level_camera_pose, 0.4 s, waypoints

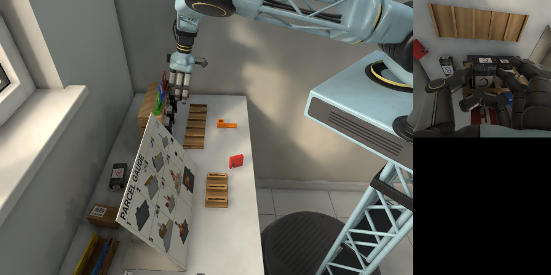R -124 658 1040, -18 98 -11, -2 -12 -99, 48, tips 0 -32 176, 30 67 179, 0 40 182, -30 -25 119. Base. Camera 840, 0 67 74, 100 0 0
R469665510482598489498488401048t500500500i500500500m500500500r500500500 B500500500

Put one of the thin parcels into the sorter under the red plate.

R469664510482598489498488401034t500494501m500486498
